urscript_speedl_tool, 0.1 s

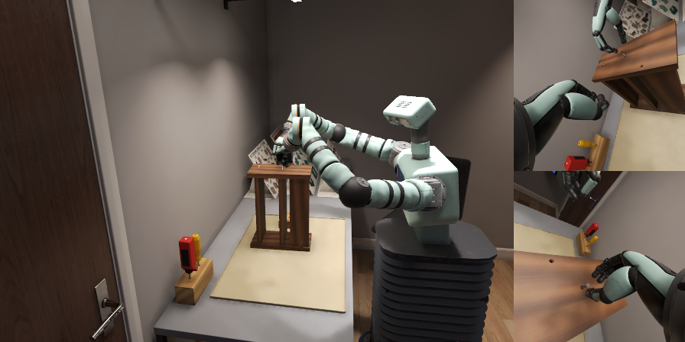R 92 425 1489, 0 100 0, -84 0 -54, 20, tips 13 23 105, 20 56 105, 5 56 105. L 83 414 1292, -4 100 4, 62 6 -79, 0, tips 29 -54 86, 17 -35 53, 5 -33 53. Base. Camera 821, -1 31 95, 100 4 0

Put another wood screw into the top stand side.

speedl(in_tool([-0.130, -0.175, 0.015, 0.10, 0.03, 0.35]), a=5) # right
rq_move(190) # right
set_thumb([0.000, 0.000, 0.000]) # right
set_index([0.000, 0.000, 0.000]) # right
set_middle([0.000, 0.000, 0.000]) # right
speedl(in_tool([-0.006, 0.004, 0.001, 0.00, 0.00, 0.00]), a=5) # left
rq_move(255) # left
set_thumb([0.000, 0.000, 0.000]) # left
set_index([0.000, 0.000, 0.000]) # left
set_middle([0.000, 0.000, 0.000]) # left
set_base([0.000, 0.000, 0.00])
